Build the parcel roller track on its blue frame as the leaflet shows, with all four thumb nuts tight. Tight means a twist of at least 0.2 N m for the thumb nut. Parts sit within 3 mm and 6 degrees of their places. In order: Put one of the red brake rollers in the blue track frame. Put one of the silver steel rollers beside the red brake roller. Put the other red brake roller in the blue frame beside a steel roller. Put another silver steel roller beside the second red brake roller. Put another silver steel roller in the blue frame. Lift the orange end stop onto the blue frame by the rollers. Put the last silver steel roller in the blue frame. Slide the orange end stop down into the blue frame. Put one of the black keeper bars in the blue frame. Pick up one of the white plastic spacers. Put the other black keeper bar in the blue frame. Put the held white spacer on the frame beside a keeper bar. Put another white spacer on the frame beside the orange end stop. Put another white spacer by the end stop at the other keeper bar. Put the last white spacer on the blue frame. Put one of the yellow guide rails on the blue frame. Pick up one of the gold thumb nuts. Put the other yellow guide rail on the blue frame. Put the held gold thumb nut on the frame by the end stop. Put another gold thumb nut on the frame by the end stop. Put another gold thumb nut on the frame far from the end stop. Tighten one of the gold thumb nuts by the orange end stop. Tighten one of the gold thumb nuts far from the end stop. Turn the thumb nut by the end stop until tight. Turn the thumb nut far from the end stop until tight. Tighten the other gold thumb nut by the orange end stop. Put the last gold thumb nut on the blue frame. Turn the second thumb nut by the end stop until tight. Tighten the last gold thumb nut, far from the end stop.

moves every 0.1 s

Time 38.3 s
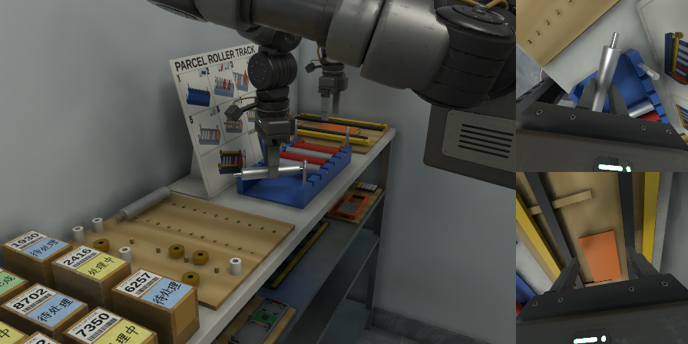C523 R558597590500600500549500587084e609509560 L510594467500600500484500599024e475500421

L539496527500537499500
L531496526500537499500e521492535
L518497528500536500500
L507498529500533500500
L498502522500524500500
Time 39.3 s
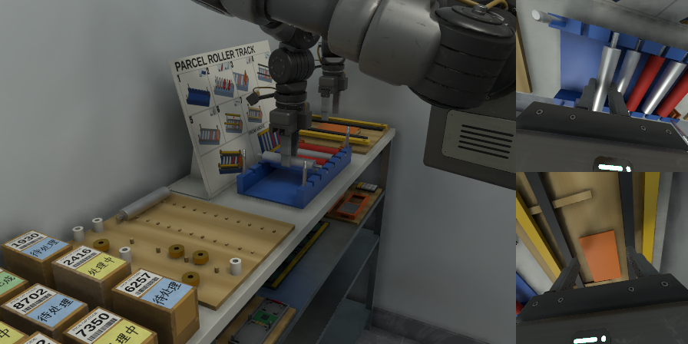C523 R558597590500600500549500587084e609509560 L518595483500600500549500587024e485499439

hold
L500506501
L499513501
L499517500
L499515500
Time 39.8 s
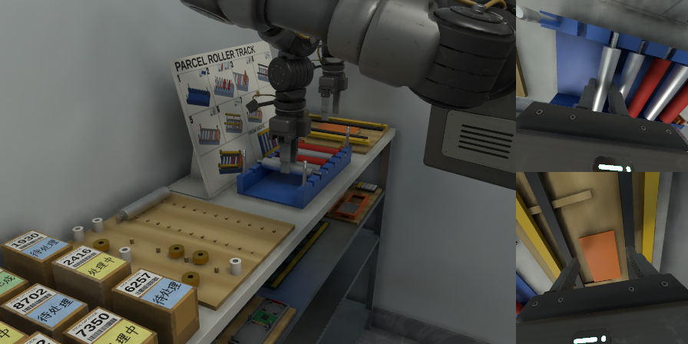C523 R558597590500600500549500587084e609509560 L518600483500600500549500587024e485502440

L499510500
L500506500500500501515
L500502500500500501508
hold
hold
L499499500
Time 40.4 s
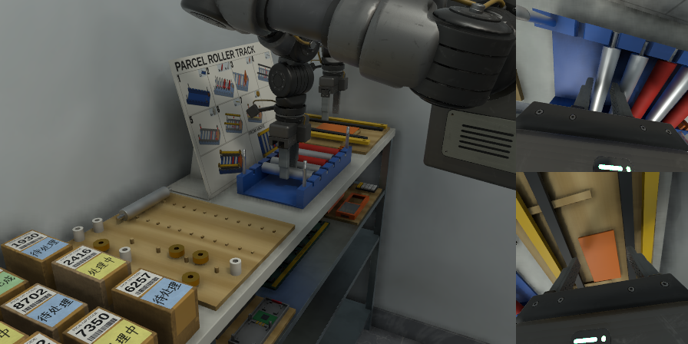C523 R558597590500600500549500587084e609509560 L518602483500600500549500587032e485504441

L499490500
L501480498501498500510
L507471488502490499500
L510471478503480498500e492479477
L493480471504472498500
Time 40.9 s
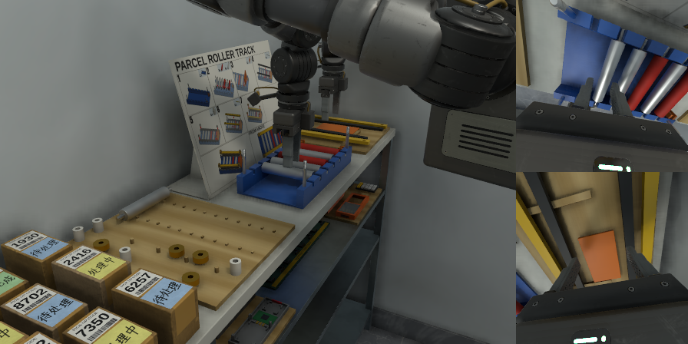C523 R558597590500600500549500587084e609509559 L520593479500600503538497592032e483498436

L471491469506467499500
L450500468506466499500
L440503468506467499500
L436502470505468500500e479508435
L437500472505468501500e486506441
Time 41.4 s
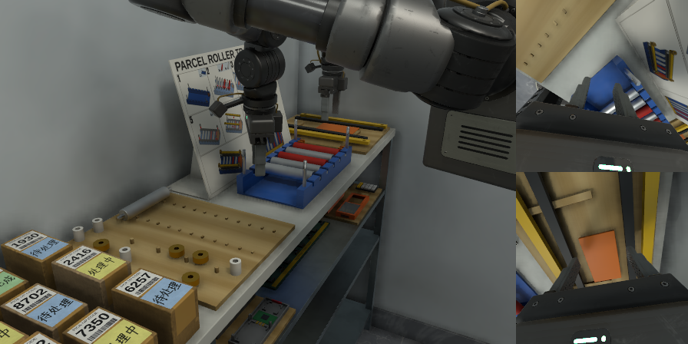C523 R558597590501600500549500587084e609509560 L498591465498599512485488598042e471500407

L435499474505467503500e491505447
L435501475505467503500
L433502477505466504500
L433502478505466504500
L435504485505468504500
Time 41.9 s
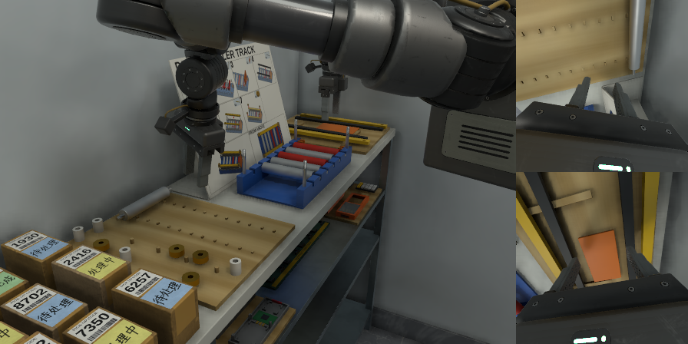C523 R558597590500600500549500587084e609509560 L466591453485598516435478573042e468504385

L442505493504472504500
L454507501503478503500e499504507
L469507506501486503500e499502512
L485505506500493502500
hold
